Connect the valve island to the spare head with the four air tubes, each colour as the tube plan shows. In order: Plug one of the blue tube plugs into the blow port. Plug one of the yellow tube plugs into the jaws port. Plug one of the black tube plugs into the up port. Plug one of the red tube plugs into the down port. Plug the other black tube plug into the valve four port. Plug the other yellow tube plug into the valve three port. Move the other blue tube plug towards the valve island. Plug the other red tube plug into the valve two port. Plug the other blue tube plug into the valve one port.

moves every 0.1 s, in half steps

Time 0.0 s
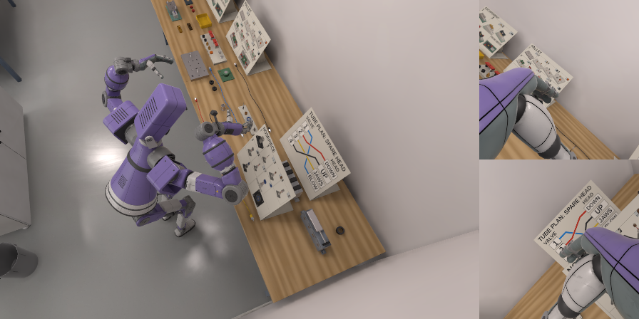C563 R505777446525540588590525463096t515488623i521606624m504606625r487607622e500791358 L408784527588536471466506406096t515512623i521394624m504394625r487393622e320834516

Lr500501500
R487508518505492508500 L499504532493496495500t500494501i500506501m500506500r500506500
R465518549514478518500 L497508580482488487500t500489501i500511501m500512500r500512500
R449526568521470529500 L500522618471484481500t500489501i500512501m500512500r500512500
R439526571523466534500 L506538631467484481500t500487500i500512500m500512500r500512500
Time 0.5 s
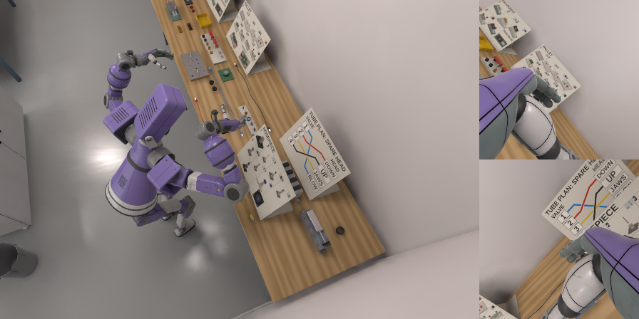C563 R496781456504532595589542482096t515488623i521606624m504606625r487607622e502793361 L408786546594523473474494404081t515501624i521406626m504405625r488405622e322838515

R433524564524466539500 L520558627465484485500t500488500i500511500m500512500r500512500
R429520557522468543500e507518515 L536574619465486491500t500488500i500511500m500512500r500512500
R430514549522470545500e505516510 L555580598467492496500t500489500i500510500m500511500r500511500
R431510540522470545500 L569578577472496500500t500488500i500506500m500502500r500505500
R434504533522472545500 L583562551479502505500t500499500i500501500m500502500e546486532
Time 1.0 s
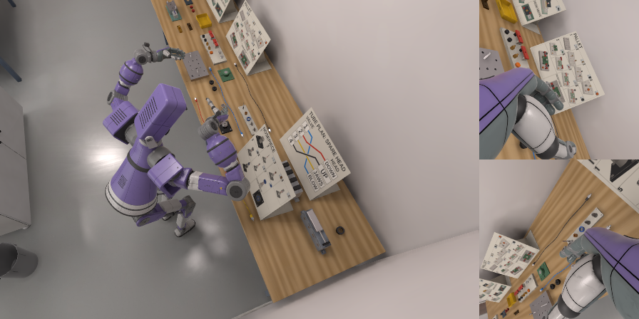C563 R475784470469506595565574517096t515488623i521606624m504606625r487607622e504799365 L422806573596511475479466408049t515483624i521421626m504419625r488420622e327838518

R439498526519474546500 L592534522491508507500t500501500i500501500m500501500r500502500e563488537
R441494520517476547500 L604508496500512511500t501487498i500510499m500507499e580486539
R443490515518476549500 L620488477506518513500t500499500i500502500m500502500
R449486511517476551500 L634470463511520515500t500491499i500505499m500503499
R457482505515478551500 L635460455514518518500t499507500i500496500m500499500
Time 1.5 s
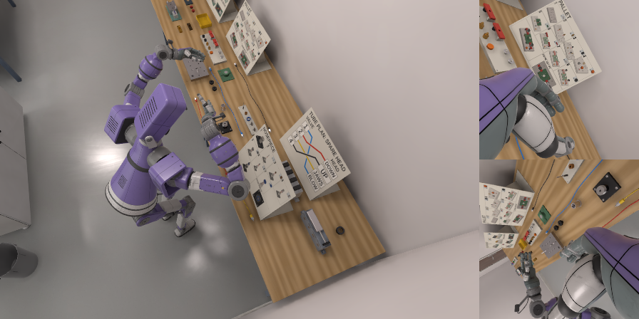C563 R459780474454473585521590539096t515488623i521606624m504606625r487607622e505806367 L453805569589522461469466411039t515478624i521426625m504423625r488422622e351834529

R459476502515480551500 L636452446516516521500t500505500
R467474498513480550500 L628452444518512522500
R472472494513480550500 L622452437521510525500
R479470492513482550500 L616452435524506528500
R487468489513482552500 L604444428531500531500
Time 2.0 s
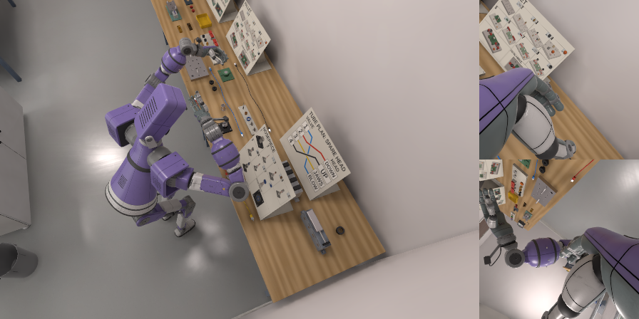C563 R452771473461443572471582549096t515488623i521606624m504606625r487607622e505814369 L486794553576550459467475409047t515484624i521423625m504422625r488422622e385817531

R495466485514482552500 L584436418537494531500
R503464482514484552500 L569432413541490533500
R510464480513484552500 L566432411543488533500
R521466478514484552500 L564448415539490532500
R533468474516486553500 L560472420536490531500e570422422
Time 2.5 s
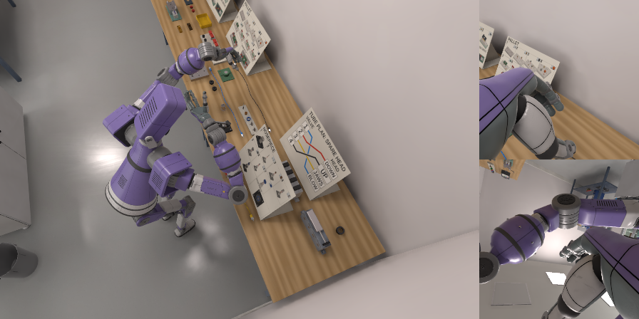C563 R456760467486421560429550550096t515488623i521606624m504606625r487607622e504825369 L504780531558581488479501402047t515484624i521423625m504422625r488422622e410791517

R546472468516490553500 L544510440528492523500
R562478466516492555500 L521548467513496511500
R575486466516496555500 L506574489500500504500
R583492467517500558500 L501576498497500503500
R587498462517500558500 L501552496
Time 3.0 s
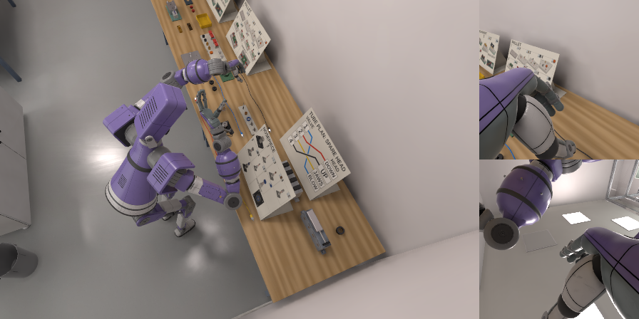C563 R475756458523416549413505550096t515488623i521606624m504606625r487607622e496844368 L508793525550586497481507402047t515484624i521423625m504422625r488422622e416794512

R590506459517500556500 L501520498
R593512458520500559500
R593518458521502557500
R592528455521502557500
R591536451524504556500
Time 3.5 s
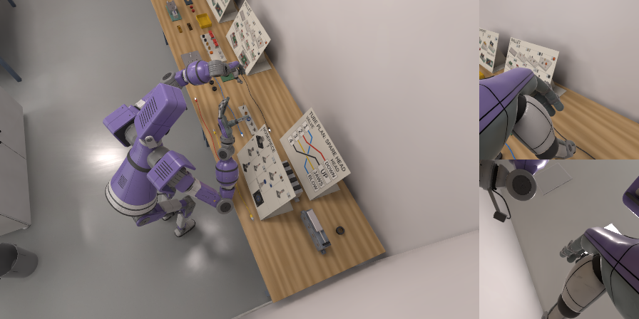C563 R504762445568436534428447545096t515488623i521606624m504606625r487607622e485860368 L508796525550586497481507402047t515484624i521423625m504422625r488422622e415795513

R589544446524506556500
R590552444524506556500
R582560441525508552500e450542507
R582568437527510553500e447540510
R575574432528512551500e446538512
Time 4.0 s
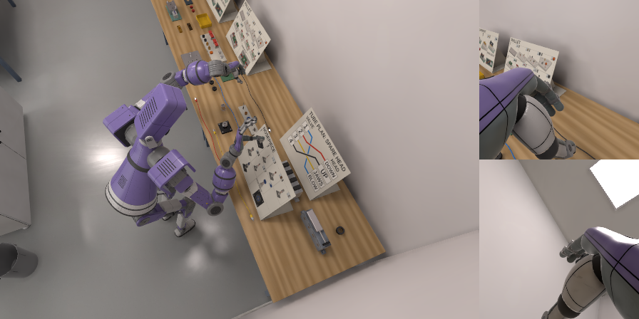C563 R528779428594471518467411532096t515488623i521606624m504606625r487607622e471872369 L508795525550586497481507402047t515484624i521423625m504422625r488422622e415795513

R567578429528514549500e446534514
R560584426529516547500e448532514 L500502500
R552586424528518545500e449528517
R542586422527518542500e451526518
R536588417527520542500e451522518
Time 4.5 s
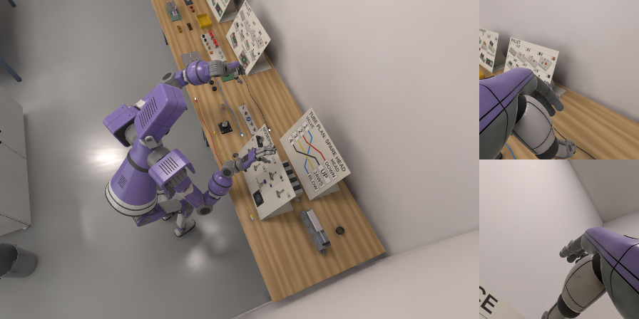C563 R543804406599511502511401508096t515488623i521606624m504606625r487607622e457880372 L508796525550586497481507402047t515484624i521423625m504422625r488422622e415796513

R525586417526522538500e454518519
R517588415524526537500e456516520
R509586414525526535500e464510499
R502584411526528533500e470506484
R494576408524530528500e474502473
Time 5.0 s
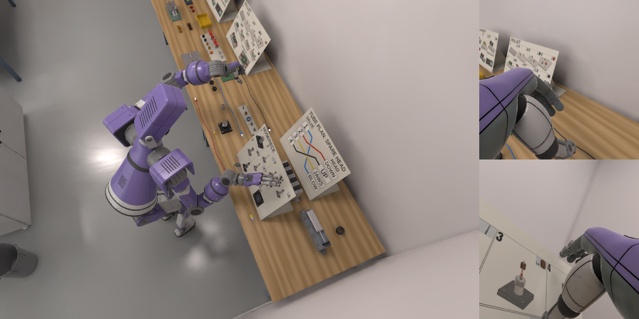C563 R546829382589544486541411479096t515488623i521606624m504606625r487607622e446883372 L508796525550586497481507402047t515484624i521423625m504422625r488422622e415796513

R490560413521530523500e480500480
R491524428515526510500e495498490
R496482449508522495500e515498501
R498466471502514490500e521498506
R500480489
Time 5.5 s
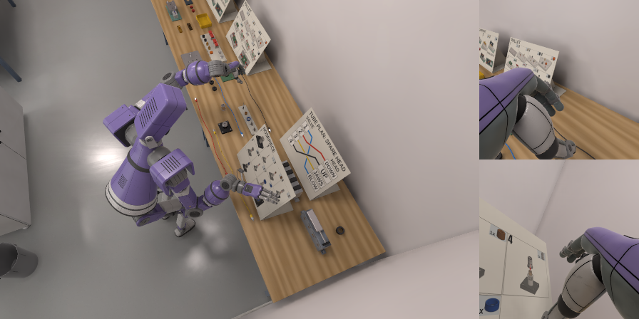C563 R544830367584549475538415463096t515488623i521606624m504606625r487607622e445883369 L508796525550586497481507402047t515484624i521423625m504422625r488422622e415796513

hold
hold
hold
B500501497
B501504491
B502508482
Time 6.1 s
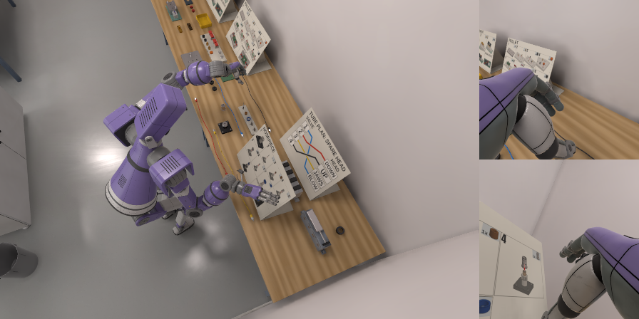C563 R543830365583548473537415463096t515488623i521606624m504606625r487607622e445883369 L510796523550586496480507402047t515484624i521423625m504422625r488422622e416796513

B504512472
B505515463
B506518455
B507522447
B509525440
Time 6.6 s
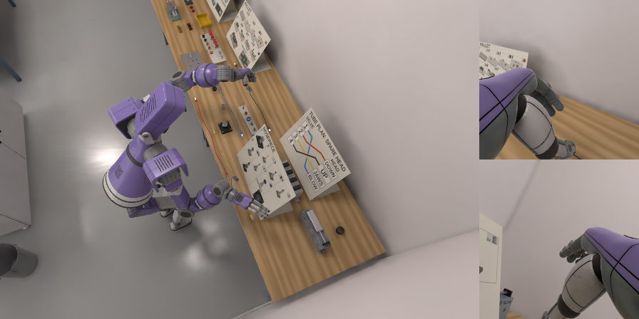C563 R530830348578548460531415457096t515488623i521606624m504606625r487607622e435883369 L523796510549586488464507407047t515484624i521423625m504422625r488422622e428796515

B510527434
B510529429
B511531426
B512533420
B512532421
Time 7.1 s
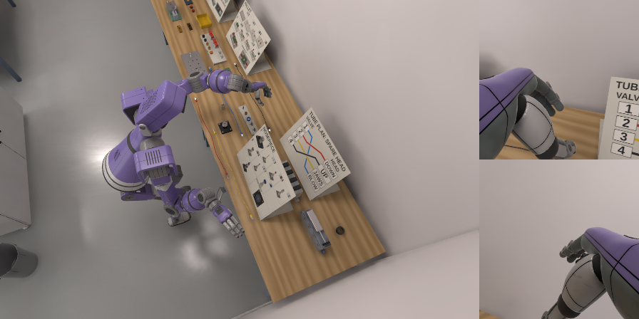C563 R501830327564548440517415450096t515488623i521606624m504606625r487607622e417883372 L540796484543586474439507421047t515484624i521423625m504422625r488422622e450795515

B512533419
B512533420
B512533419
B512532421
B511530426
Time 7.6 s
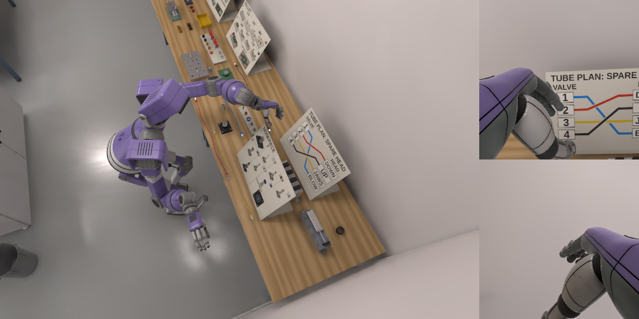C563 R466830313543548424502415447096t515488623i521606624m504606625r487607622e398883382 L550796452534586463419507442047t515484624i521423625m504422625r488422622e473795508

B510528430
B509526435
B508524443
B507521449
B506518456
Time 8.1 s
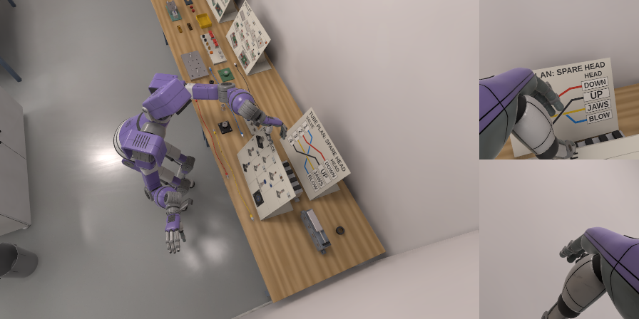C563 R438830309525548416490415448096t515488623i521606624m504606625r487607622e387883392 L551796426525586456408507462047t515484624i521423625m504422625r488422622e489795498

B504514465
B503511474
B502507483
B501503492
hold
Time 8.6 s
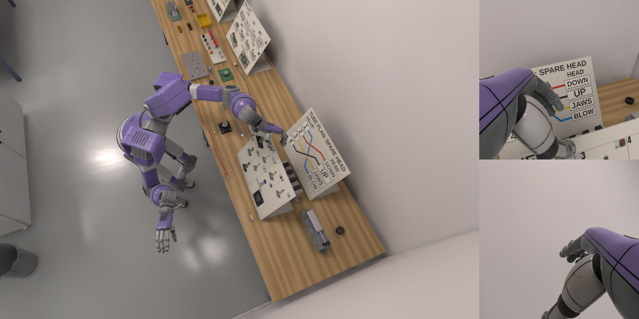C563 R428830310519548414486415449096t515488623i521606624m504606625r487607622e383883397 L550796418521586454405507469047t515484624i521423625m504422625r488422622e494796493

hold
hold
R501500502
hold
hold
E501499
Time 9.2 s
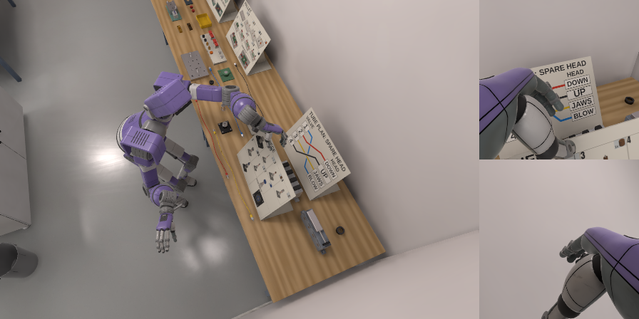C563 R429830310519548414486415449096t515488623i521606624m504606625r487607622e383883397 L549796418521586454405507469047t515484624i521423625m504422625r488422622e494796493

E514488
E539466
E565443
E576434
E563446
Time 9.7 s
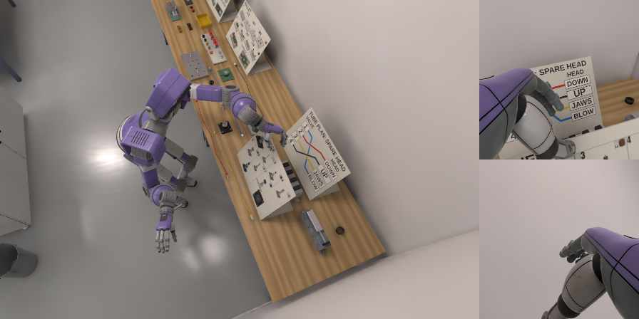C563 R429830310519548414486415449096t515488623i521606624m504606625r487607622e383883397 L549796418521586454405507469047t515484624i521423625m504422625r488422622e494796493

hold
hold
hold
hold
hold
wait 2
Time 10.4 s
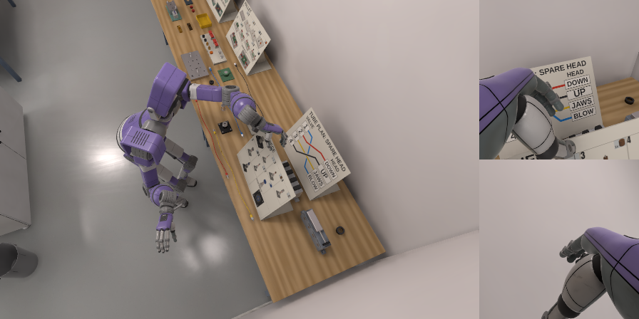C563 R429830310519548414486415449096t515488623i521606624m504606625r487607622e383883397 L549796418521586454405507469047t515484624i521423625m504422625r488422622e494796493

L502526495
L505552492500502500500
L506560493
L503550497
L500532500
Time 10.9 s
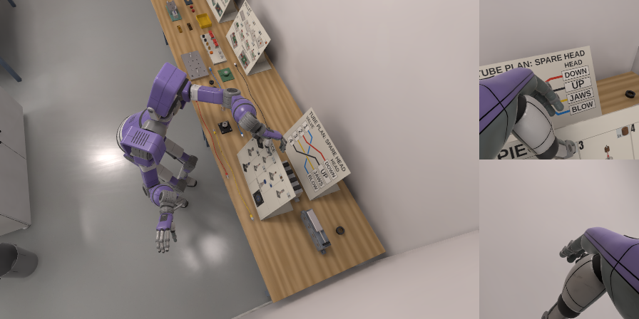C563 R429830310519548414486415449096t515488623i521606624m504606625r487607622e383883397 L550808416521586454405507470047t515484624i521423625m504422625r488422622e495803494

hold
hold
hold
Le501484508
Le501470515
Le500462517
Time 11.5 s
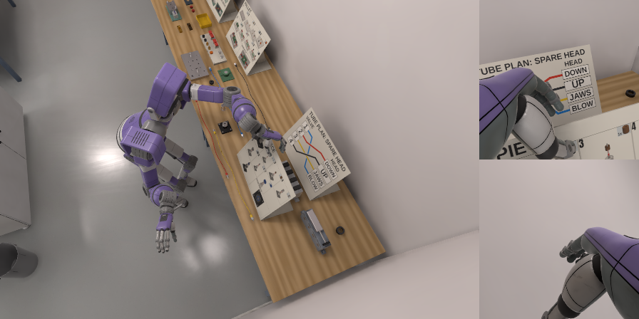C563 R429830310519548414486415449096t515488623i521606624m504606625r487607622e383883397 L550808416521586454405507470047t515484624i521423625m504422625r488422622e495801496

Le499456520
Re499500498 Le495454517
Le494456513
hold
hold
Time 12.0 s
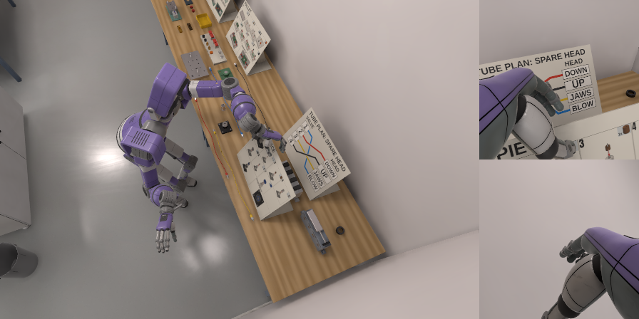C563 R429830310519548415486415449096t515488623i521606624m504606625r487607622e383883397 L550808417521586454405507469047t515484624i521423625m504422625r488422622e494791500

hold
hold
L503518490
L508534482t500497500i500502500m500502500r500503500
L511542477t500495500i500504500m500504500r500505500
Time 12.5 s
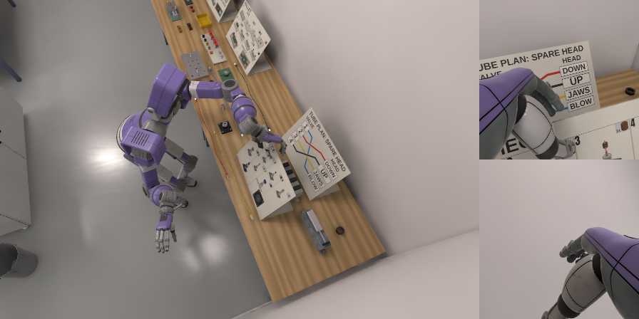C563 R429830310519548414486415449096t515488623i521606624m504606625r487607622e383883397 L551813414521586454405507470045t515483624i521424625m504423625r488423622e494793499

L509540478i500504500r500505500
L508540480t500496500i500504500m500504500r500505500
L508536480t500497500i500504500m500504500r500505500e498512484
L506524487t500497500i500504500m500504500r500505500
Lt500497500i500504500m500504500r500505500
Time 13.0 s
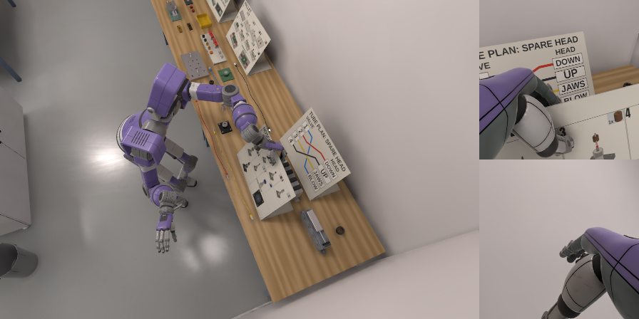C563 R429830310519548414486415449096t515488623i521606624m504606625r487607622e383883397 L553821409521586454405507470033t516478624i521430625m504430625r488431622e494797494

Lt499497500i500504500m500504500r500505500
Lt499502500i500504500m500504500r500505500
Li500504500m500504500r500505500
Li500504500m500504500r500505500
Li500504500m500504500r500505500
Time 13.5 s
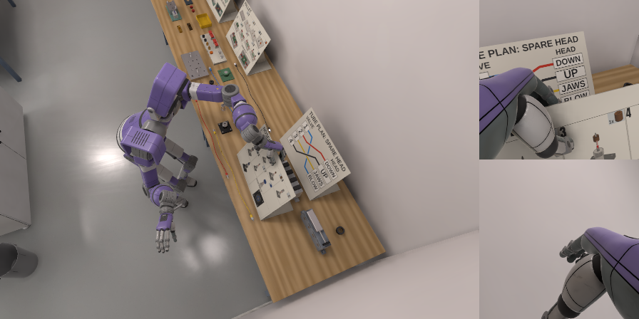C563 R429830310519548414486415449096t515488623i521606624m504606625r487607622e383883397 L553821410521586454405507470029t515479624i521436625m504436625r488439622e494797494

Li500504500m500504500r500505500
Li500504500m500504500r500505500
Li500504500m500504500r500505500
Li500504500m500504500r500505500
Li500505500m500504500r500505500
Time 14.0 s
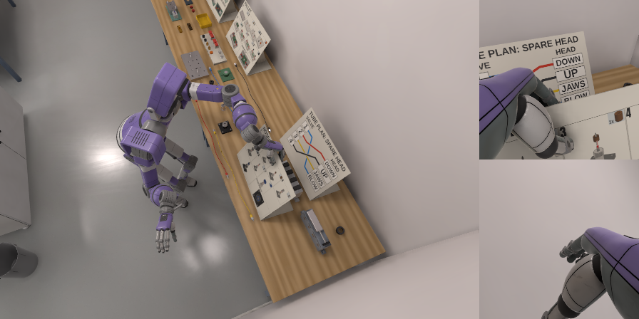C563 R429830310519548414486415449096t515488623i521606624m504606625r487607622e383883397 L553821410521586454405507470023t515479624i521442625m504442625r488447622e494797494

Li500505500m500504500
Li500505500m500504500
Li500505500m500504500
Lm500504500
Lt501491500i500503499m500501500
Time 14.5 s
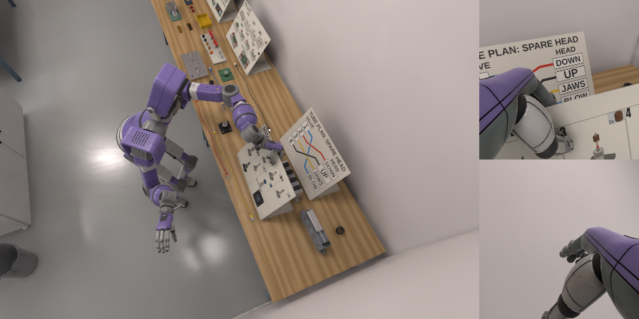C563 R429830310519548414486415449096t515488623i521606624m504606625r487607622e383883397 L553821410521586454405507470016t515479624i521449626m504448625r488449622e494797494

Lt502477495i499510496m500504498
Lt500495500i500501500m499500500
Lt501481495i499509496m500504498r500504500
Lt503467487i498518491m501508496
Lt505457480i498525486m501511494
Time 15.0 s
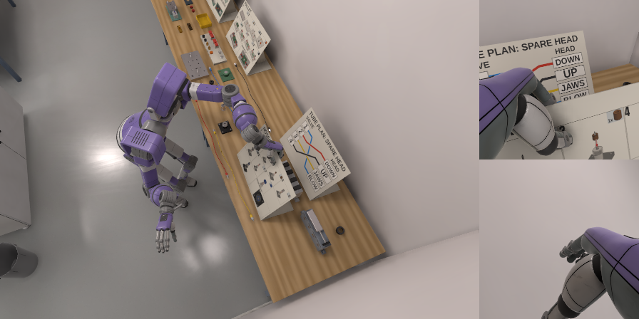C563 R428830310519548414486415449096t515488623i521606624m504606625r487607622e383883397 L553821409520586454405506470004t516473624i521454623m505454622r488453622e494797494

Li498520489
L500498500t504458479i497521489m501505498
L488492496
L473484491
L464482488
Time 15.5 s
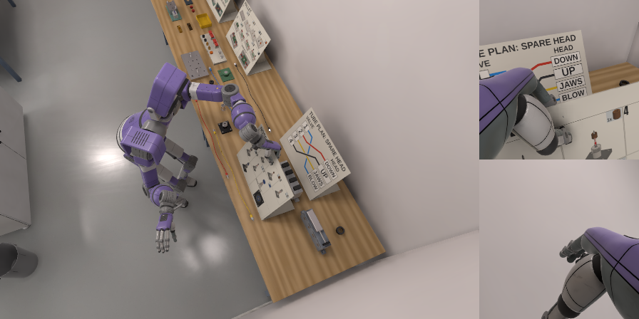C563 R428830310519548414486415449096t515488623i521606624m504606625r487607622e383883397 L549819408519586453405504470000t516471623i521455623m504458620r488453622e494796494

L464482488
L463482486
L463480486t503461481i497521488m501505497
L463478486t503463482m502507496
L461474487
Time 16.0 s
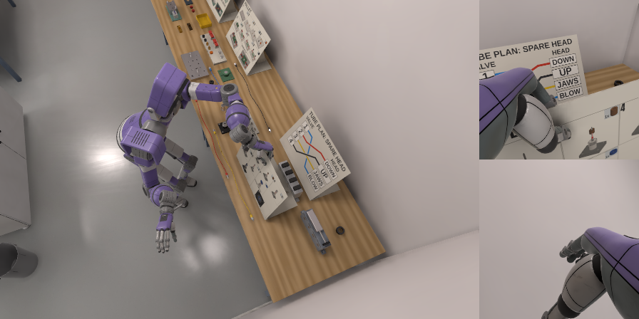C563 R429830310519548414486415449096t515488623i521606624m504606625r487607622e383883397 L539814405521586454405506470000t517466623i521453624m504456622r488453622e493793492

L466456489t502466483i497524486m501509494e490468489
L473434491
L481420494m502510493
L485414495
L490412497
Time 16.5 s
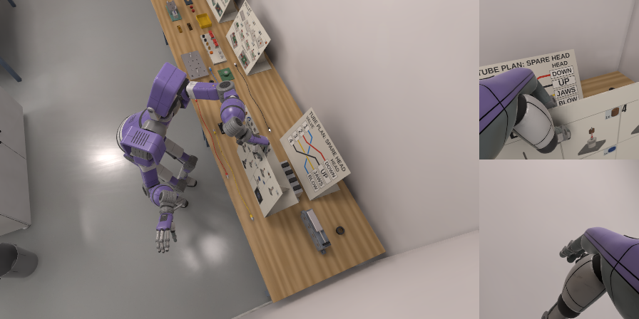C563 R429830310519548414486415449096t515488623i521606624m504606625r487607622e383883397 L533795402521586454405507470000t516467623i521454624m504456622r488453622e489783488

L490408497
L490416497e469450479
L490424497t502466483i497522487m501511492
L493452498
L497484499
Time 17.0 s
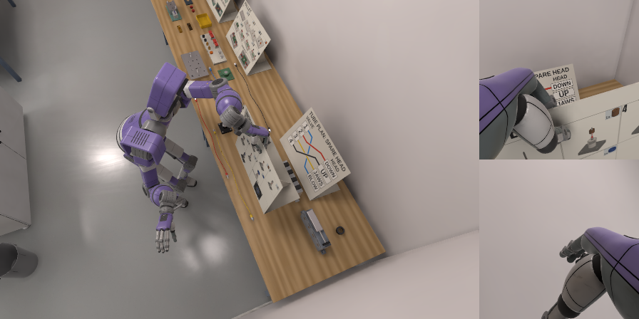C563 R428830310519548414486415449096t515488623i521606624m504606625r487607622e383883397 L531777402521587454405507470000t516467623i521454624m505456622r488453622e482772482

hold
hold
E501501
Li497521488m501512491 E516509
E545525
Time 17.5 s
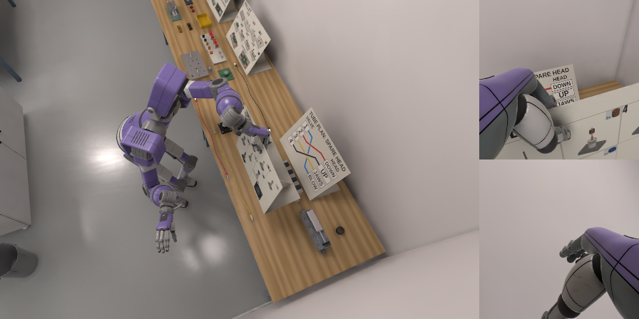C563 R429830310519548414486415449096t515488623i521606624m504606625r487607622e383883397 L531777402521586454405507470000t516467623i521454624m505456622r488453622e482772482

E578543
E601556
E605558
E586548
Lt501466484m501513490 E554530
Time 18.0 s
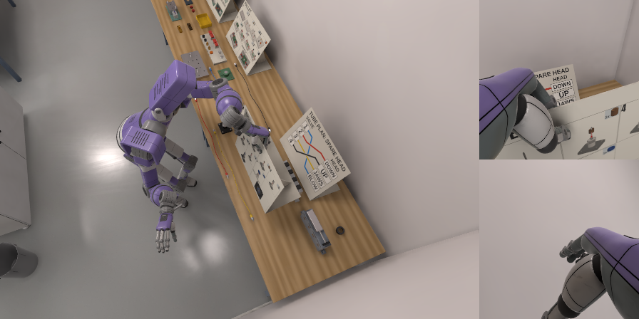C563 R429830310519548414486415449096t515488623i521606624m504606625r487607622e383883397 L531777402521586454405507470000t516467623i521454624m504456622r488453622e482772482

hold
hold
hold
hold
hold
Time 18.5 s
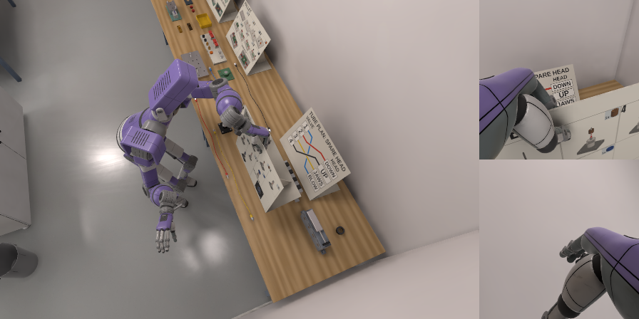C563 R429830310519548414486415449096t515488623i521606624m504606625r487607622e383883397 L531777402521586454405507470000t516467623i521455624m505456621r488453622e482772482

hold
L497498538
L494498579m501514489
L495498605e534506602
L492498609e526508602
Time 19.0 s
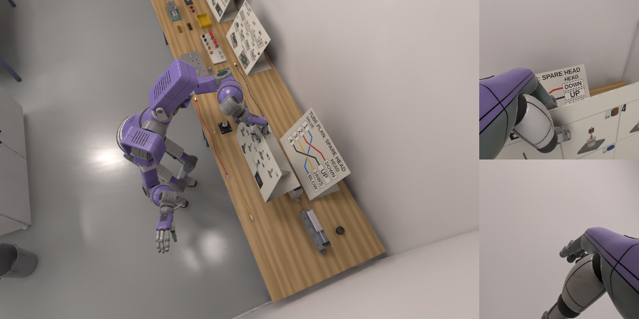C563 R429830310519548414486415449096t515488623i521606624m504606625r487607622e383883397 L530777418522586454405507469000t516467623i521455624m505456621r488453622e487773496

L490498606e518512601
L490500608502498502500e510512599
L491498611e503512597
L491498611e496514598
L491498611
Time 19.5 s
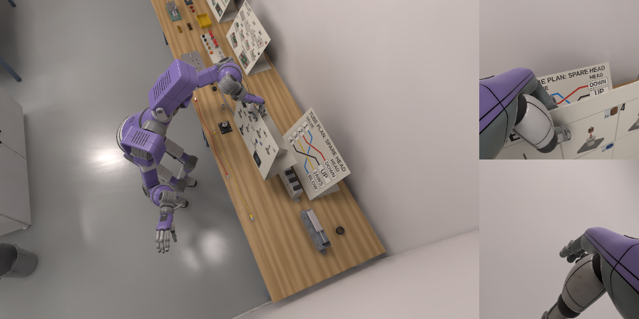C563 R429830310519548414486415449096t515488623i521606624m504606625r487607622e383883397 L527777447522586454405507468000t516467623i521455624m505457621r488453622e489777523

L492498609502500500500t500466484i497520489m501514489
L492498609
L492498607
L492498607e466520587
L490498606502498500500e461520583
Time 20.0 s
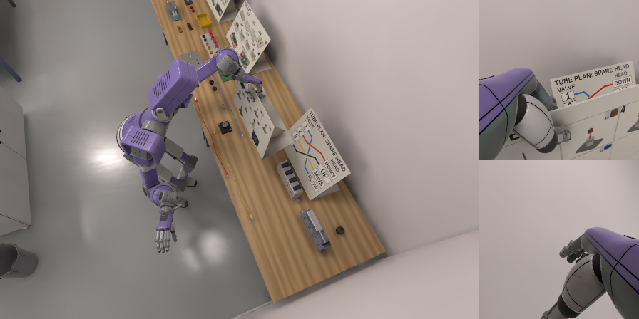C563 R429830310519548414486415449096t515488623i521606624m504606625r487607622e383883397 L525777477522586454405507468000t515468623i521455624m505457621r488453622e483784548

L490498608e457526581
L490500606i497519489m501515488e452526575
L492498607
L493496605
L492498607500498502500
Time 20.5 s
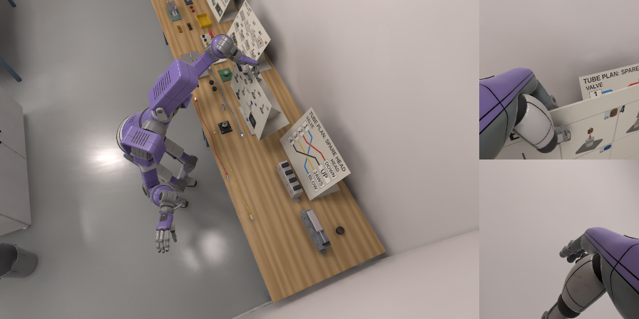C563 R429830310519548414486415449096t515488623i521606624m504606625r487607622e383883397 L523777503522586455406507468000t515467623i521455624m505457621r488453622e470791567

L494498609
L503498605
L515500604
L530498593
L548498589502498498500
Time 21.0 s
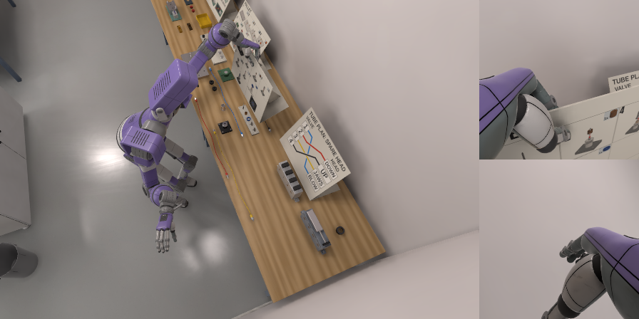C563 R429830310519548414486415449096t515488623i521606624m504606625r487607622e383883397 L527777534522586455406506467000t515467623i521455624m505457621r488453622e459797577

L561498575
L573498566500496500500e517490487
L580496555i497518490m501515487e523484481
L581498549e533482473
L582504547
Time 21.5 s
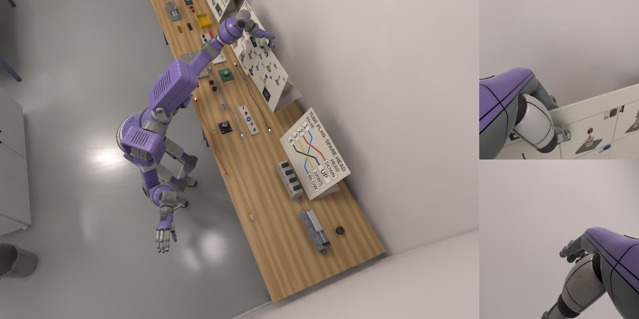C563 R429830310519548415486415449096t515488623i521606624m504606625r487607622e383883397 L545777550522586455406506466000t515467623i521455624m505457621r488453622e464794573

L575516542
L547542527
L520566511
L505578503500498498500
L500580500500498498500
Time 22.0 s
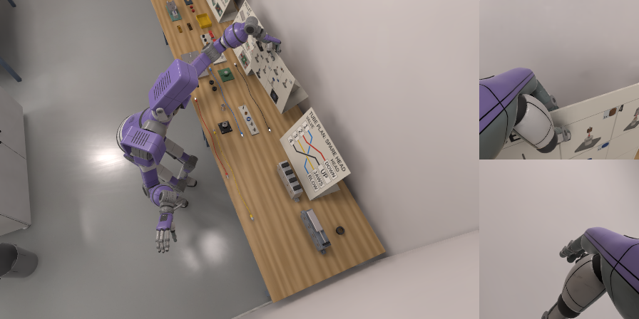C563 R429830310519548414486415449096t515488623i521606624m504606625r487607622e383883397 L556792556523586455407507465000t515468623i521455624m505457620r488453622e464799574

L498580498
L498578498
L500564500
L500552500
L500540500
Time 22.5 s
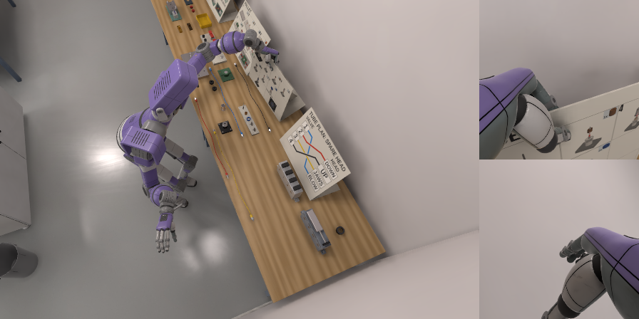C563 R429830310519548414486415449096t515488623i521606624m504606625r487607622e383883397 L556811556523586455407507465000t515468623i521455624m505457620r488453622e456805580

L498532500
L498516500
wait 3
L500500500500500500500
hold
hold
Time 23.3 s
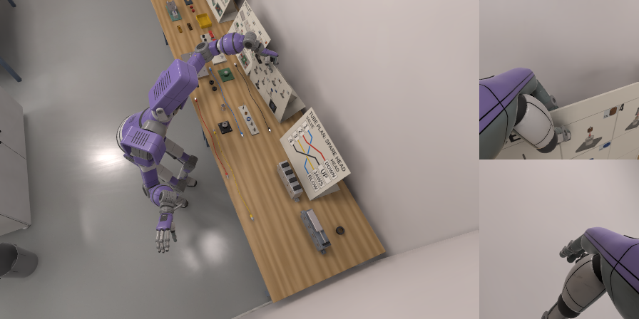C563 R429830310519548414486415449096t515488623i521606624m504606625r487607622e383883397 L556813556524586455407507465000t515467623i521455624m505457620r488453622e454805581

hold
L500498500
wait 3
L500500500t499475490i498512494m501511491
Lt499492498i499504499m500504498
L500500500500500500500t500501500i500499500m500499500r500499500
Lt500501500m500499500r500498500
Lt500502499i500499500m500498499r500497500
Lt500502499i500498500m500498499r500497500
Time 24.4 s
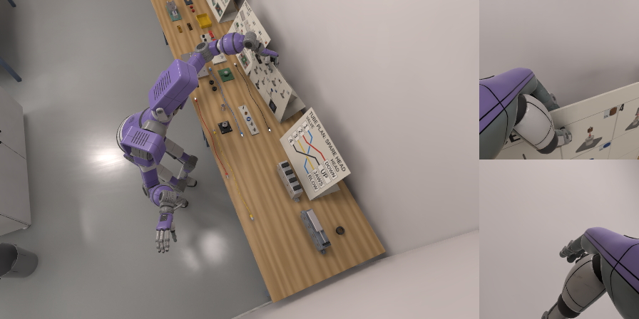C563 R429830310519548414486415449096t515488623i521606624m504606625r487607622e383883397 L556813556524586455407507465002t516470624i521453624m505455621r488452622e454805581

Lt500505500i500490501m500490501r500492500
Lt499509501i501478500m500484503r500484500
Lt499513501i501467500m500480504r500479501
Lt500515501i499471498m500479503r500479500
Lt500509501i499487500m499481502
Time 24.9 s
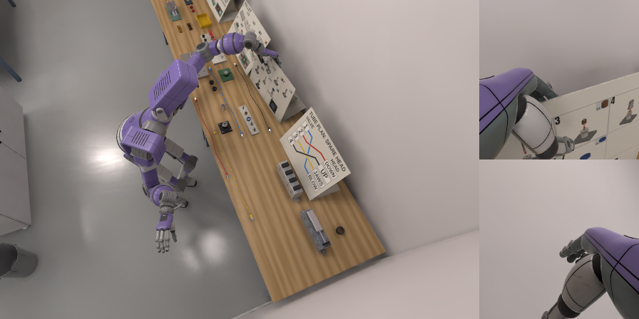C563 R429830310519548414486415449096t515488623i521606624m504606625r487607622e383883397 L556813556524586455407507465041t515483624i522422625m505433625r488430622e454805581

Lt500503500i499500500m499484500r500492499
Lt500498500i500505502m499489500
Lt500497500i500504501m500497500
Li500503500m500503500
L500504500i500503500m500506500
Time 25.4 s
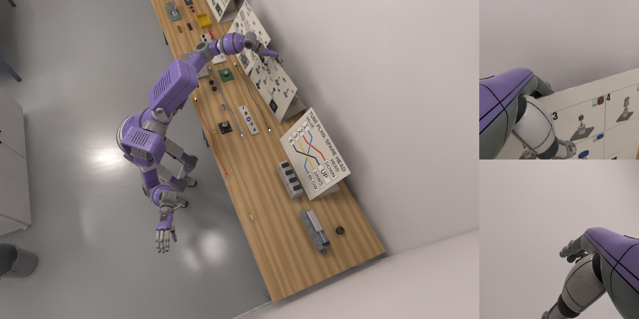C563 R429830310519548414486415449096t515488623i521606624m504606625r487607622e383883397 L556813556524586455407507465051t515485624i521421626m504417625r488422621e454805581

L500508500502500500500
hold
L502502502
L507502504
L513504505
